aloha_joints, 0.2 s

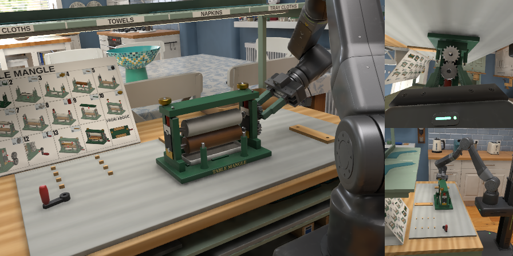R joints 33 47 75 52 94 -143, 509 -128 901, 10 87 -49, -98 1 -19, 42. Torso joints 376. Base. Camera -240 480 1184, 84 -44 -32, -49 -87 -7
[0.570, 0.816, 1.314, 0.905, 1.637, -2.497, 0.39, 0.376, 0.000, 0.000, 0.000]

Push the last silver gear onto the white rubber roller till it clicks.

[0.566, 0.815, 1.317, 0.907, 1.635, -2.496, 0.30, 0.376, 0.000, 0.000, 0.000]
